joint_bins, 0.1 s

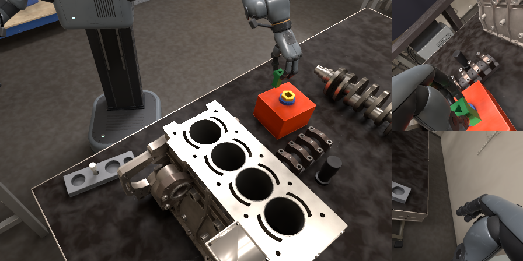R joints 28 55 -10 129 47 -98 44, 542 -251 947, 0 0 -100, 100 0 0, 96, tips 17 -13 122, 29 106 123, 6 107 125, -18 107 121. L joints 40 126 -62 103 101 -36 28, 456 654 927, -2 1 -100, -89 -46 1, 24, tips 16 -27 123, 25 -67 125, 6 -67 125, -14 -42 56. Torso joints 522. Camera 1214 274 1568, -63 8 -77, 10 100 3

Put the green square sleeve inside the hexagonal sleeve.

128 128 128 128 128 128 128 255 128 128 128 128 128 128 128 128 128 128 128 128 129 117 129 112 131 124 118 26 128 128 128 128 128 128 128 128 128 128 128 128 128
